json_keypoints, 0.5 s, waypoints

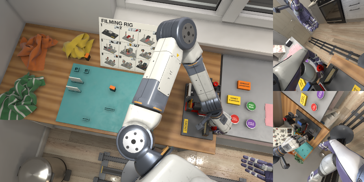R 365 -130 278, -47 88 4, 19 15 -97, 96, tips 15 -12 123, 21 106 124, 4 106 125, -13 107 122, -28 104 102. L 400 44 164, 0 0 -100, -21 98 0, 16, tips 15 -29 124, 25 -60 126, 6 -61 125, -10 -43 56, -22 -41 51. Base. Camera 38 188 1139, 21 23 -95, 74 -68 0
{"right": {"points": [421.4, -235.4, 272.9, 353.9, -138.1, 334.1, 376.0, -121.1, 221.5], "thumb": [15.0, -12.0, 123.1], "index": [21.1, 105.7, 124.2], "middle": [4.0, 106.2, 125.3], "ring": [-12.5, 106.7, 121.6], "little": [-28.1, 104.4, 102.2]}, "left": {"points": [399.6, 44.4, 284.4, 395.8, 62.1, 164.4, 403.4, 26.6, 164.4], "thumb": [15.1, -28.9, 124.1], "index": [24.9, -59.7, 125.8], "middle": [6.4, -60.9, 125.1], "ring": [-10.1, -43.4, 55.8], "little": [-21.7, -41.3, 51.1]}, "base": [0.0, 0.0, 0.000]}

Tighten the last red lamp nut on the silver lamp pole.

{"right": {"points": [421.2, -235.5, 272.9, 353.8, -138.3, 334.1, 375.9, -121.2, 221.5]}, "left": {"points": [399.8, 42.7, 284.6, 389.6, 64.6, 164.6, 409.7, 20.7, 164.6], "thumb": [15.2, -20.7, 124.3], "index": [25.3, -69.1, 125.9], "middle": [6.5, -69.0, 125.3], "ring": [-10.1, -43.1, 56.7], "little": [-21.0, -40.4, 51.9]}}
